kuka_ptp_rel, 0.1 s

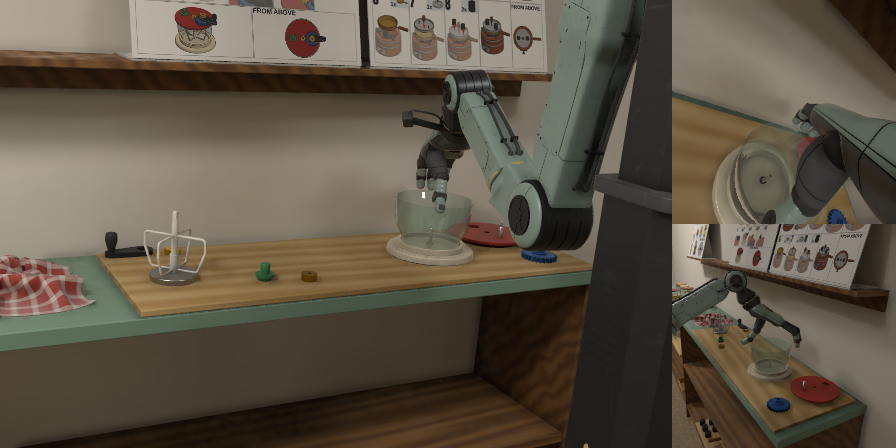R joints 9 6 114 -8 -83 12, 594 -92 936, 2 0 -100, 92 -39 2, 115, tips 19 -40 129, 27 150 131, 5 150 132, -16 147 130. Torso joints 711. Camera -775 794 1303, 86 -43 -25, -43 -90 7

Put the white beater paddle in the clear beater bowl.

PTP_REL {A1 0.00, A2 0.14, A3 0.28, A4 0.01, A5 -0.40, A6 -0.06}
SET_thumb({thumb_x 0.4, thumb_y 1.1, thumb_z 0.7})
